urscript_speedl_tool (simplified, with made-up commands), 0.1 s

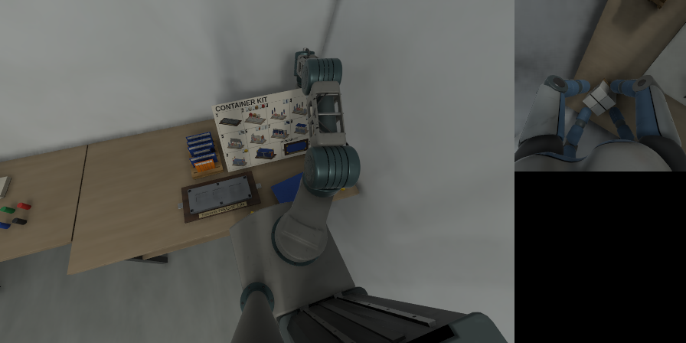R 242 742 784, 18 98 10, -98 18 2, 56, tips 0 -37 158, 37 0 158, 0 37 157, -38 0 157. Base. Head -17 62. Camera 786, 0 88 47, 100 0 0

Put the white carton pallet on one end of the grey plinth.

speedl(in_tool([-0.001, 0.000, 0.026, 0.00, 0.00, 0.00]), a=5)
rq_move(166)
set_thumb([0.000, 0.000, 0.000])
set_index([0.000, 0.000, 0.000])
set_middle([0.000, 0.000, 0.000])
set_ring([0.000, 0.000, 0.000])
set_base([0.000, 0.000, 0.00])
set_head([0.00, 0.00])
